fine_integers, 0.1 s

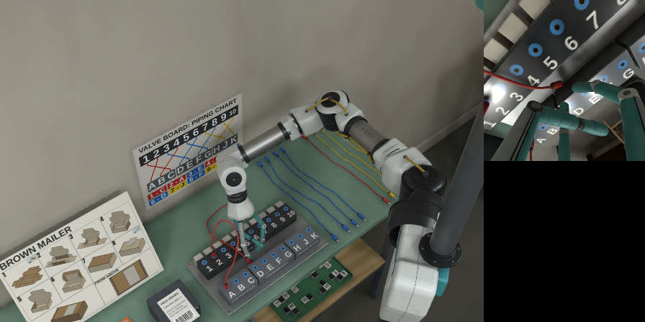R 466 -165 72, -27 24 -93, -91 25 33, 49, tips 0 53 154, 17 10 200, -17 10 199. Base. Camera 153 752 1565, 23 -63 -74, -95 -32 -2
46571,-16510,7174,17903,-24197,-5484,4907,0,5344,15440,1713,989,19956,-1708,961,19945,0,0,0

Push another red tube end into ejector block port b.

47886,-16143,6310,18014,-23686,-6313,4918,0,5334,15454,1661,944,19954,-1657,955,19942,2,-15,1
